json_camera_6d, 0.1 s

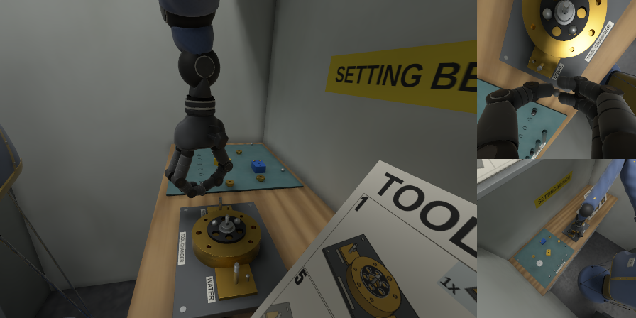R -85 73 499, -5 93 37, -81 18 -56, 4, tips 0 -15 158, 15 9 159, -15 14 160. Camera 328, 5 -93 -37
{"arm": {"position": [-0.085, 0.073, 0.499], "rotation": [0.585, 0.330, -0.741, -0.810, 0.184, -0.557], "gripper": 0.004, "thumb": [0.000, -0.015, 0.158], "index": [0.015, 0.009, 0.159], "middle": [-0.015, 0.014, 0.160]}}

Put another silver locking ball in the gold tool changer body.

{"arm": {"position": [-0.059, 0.079, 0.453], "rotation": [0.564, 0.328, -0.758, -0.825, 0.172, -0.539], "gripper": 0.002, "thumb": [0.000, -0.014, 0.158], "index": [0.015, 0.009, 0.159], "middle": [-0.015, 0.013, 0.160]}}
